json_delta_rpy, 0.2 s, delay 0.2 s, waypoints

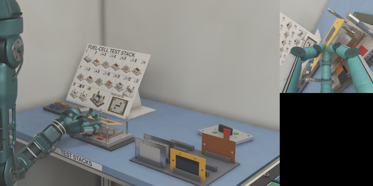R 459 204 73, 96 21 -20, -19 -7 -98, 0, tips 0 -10 152, 6 3 152, -6 3 152. Base. Camera -216 -1256 641, 49 83 -27, 86 -51 0

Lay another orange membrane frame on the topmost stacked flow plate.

{"arm": {"position": {"x": -0.9, "y": -0.3, "z": -5.8}, "rotation": {"roll": 0.2, "pitch": 0.2, "yaw": -0.1}, "thumb": {"thumb_x": 0.0, "thumb_y": 12.4, "thumb_z": -6.9}, "index": {"index_x": -15.5, "index_y": -9.1, "index_z": -10.5}, "middle": {"middle_x": 15.0, "middle_y": -8.0, "middle_z": -10.0}}, "base": {"forward": 0.1, "left": 0.0, "turn_left": 0.0}}
